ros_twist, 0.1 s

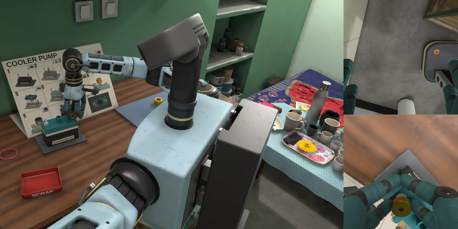R 547 -205 114, 0 -1 -100, -35 94 -1, 0, tips 18 -5 130, 19 6 130, -19 18 130, -19 -17 130. L 338 472 221, 0 0 -100, 0 -100 0, 112, tips 19 66 131, 19 -66 131, -19 -66 131, -19 66 131. Base. Camera -160 576 811, 32 -78 -55, -89 -44 11

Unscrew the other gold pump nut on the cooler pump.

right_twist: {linear: {x: 0.012, y: -0.023, z: -0.001}, angular: {x: 0.00, y: 0.01, z: 0.90}}
right_gripper: {position: 0.000}
right_thumb: {thumb_x: 0.000, thumb_y: 0.000, thumb_z: 0.000}
right_index: {index_x: 0.000, index_y: 0.000, index_z: 0.000}
right_middle: {middle_x: 0.000, middle_y: 0.000, middle_z: 0.000}
right_ring: {ring_x: 0.000, ring_y: 0.000, ring_z: 0.000}
left_twist: {linear: {x: 0.000, y: 0.000, z: 0.000}, angular: {x: 0.00, y: 0.00, z: 0.00}}
left_gripper: {position: 0.112}
left_thumb: {thumb_x: 0.000, thumb_y: 0.000, thumb_z: 0.000}
left_index: {index_x: 0.000, index_y: 0.000, index_z: 0.000}
left_middle: {middle_x: 0.000, middle_y: 0.000, middle_z: 0.000}
left_ring: {ring_x: 0.000, ring_y: 0.000, ring_z: 0.000}
cmd_vel: {linear: {x: 0.000, y: 0.000}, angular: {z: 0.00}}
